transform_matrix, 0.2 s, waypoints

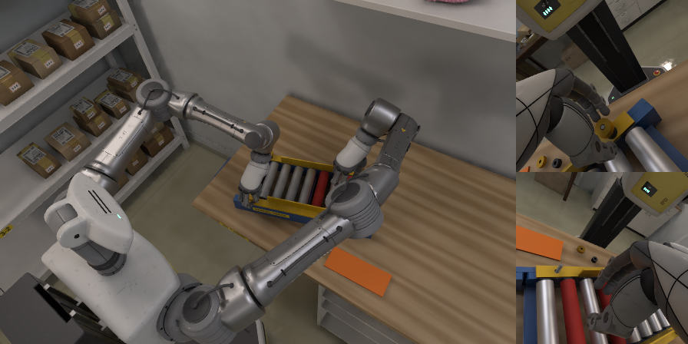R 666 -265 156, 0 0 -100, -94 34 0, 36, tips 14 24 134, 25 77 135, 7 76 135, -11 43 71. L 486 -11 94, 0 -1 -100, 99 12 0, 38, tips 14 -24 134, 26 -78 135, 7 -78 135, -11 -43 71. Base. Camera 59 -505 1103, 41 43 -80, 59 -80 -12
right matrix: -0.336 -0.942 -0.001 0.666 -0.942 0.336 -0.002 -0.265 0.002 0.000 -1.000 0.156; gripper: 0.036; thumb: 0.014 0.024 0.134; index: 0.025 0.077 0.135; middle: 0.007 0.076 0.135; ring: -0.011 0.043 0.071
left matrix: -0.121 0.993 0.003 0.486 0.993 0.121 -0.012 -0.011 -0.013 0.001 -1.000 0.094; gripper: 0.038; thumb: 0.014 -0.024 0.134; index: 0.026 -0.078 0.135; middle: 0.007 -0.078 0.135; ring: -0.011 -0.043 0.071
base: 0.000 0.000 0.000

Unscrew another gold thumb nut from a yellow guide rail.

right matrix: -0.336 -0.942 -0.001 0.666 -0.942 0.336 -0.001 -0.266 0.001 0.001 -1.000 0.156; index: 0.026 0.077 0.135; ring: -0.011 0.043 0.070
left matrix: 0.283 0.959 0.000 0.485 0.959 -0.283 -0.003 -0.013 -0.002 0.001 -1.000 0.095; thumb: 0.014 -0.023 0.134; middle: 0.007 -0.079 0.135; ring: -0.011 -0.043 0.070
